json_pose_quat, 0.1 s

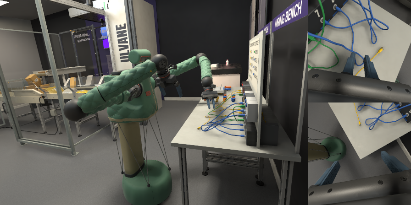R 520 -450 1164, 13 40 -91, 95 -30 0, 110. L 699 -100 986, 21 -54 -82, -93 -36 0, 24. Base. Camera 859 -1398 1374, -42 87 -24, 91 41 -10
{"right": {"position": [0.520, -0.450, 1.164], "rotation": [0.129, -0.788, -0.576, -0.175], "gripper": 0.110}, "left": {"position": [0.699, -0.100, 0.986], "rotation": [0.171, 0.785, -0.540, 0.251], "gripper": 0.024}, "base": [0.000, 0.000, 0.000]}

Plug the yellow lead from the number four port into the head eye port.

{"right": {"position": [0.521, -0.450, 1.164]}, "left": {"position": [0.666, -0.151, 0.973], "rotation": [0.202, 0.708, -0.638, 0.226]}}
